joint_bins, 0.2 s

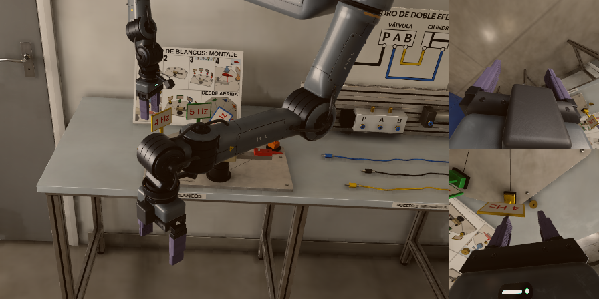R joints 29 81 -107 109 -14 -26 166, 118 -438 154, 0 0 -100, 92 39 0, 55. L joints 15 -2 -8 79 3 -95 6, 519 183 242, 0 0 -100, 0 -100 0, 94. Torso joints 786. Base. Camera 949 779 925, -60 -61 -53, -74 67 7

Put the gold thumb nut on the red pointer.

133 132 131 130 120 131 102 150 128 128 128 128 128 128 128 255 128 128 128 128
